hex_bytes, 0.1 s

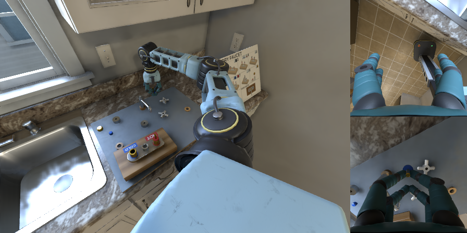R -119 458 615, -2 100 7, 97 0 25, 2, tips 18 -10 130, 19 8 131, -19 7 130, -19 -4 131. L -411 236 -231, 0 100 0, 45 0 89, 112, tips 19 66 131, 19 -66 131, -19 -66 131, -19 66 131. Base. Head -63 47. Camera 566, 0 73 68, 100 0 0

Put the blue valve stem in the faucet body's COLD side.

6AE77C7607FF7E580DFFF800800800800800800800800800800800800800800800800800800000800800800800800800800800800800800800800800800800800
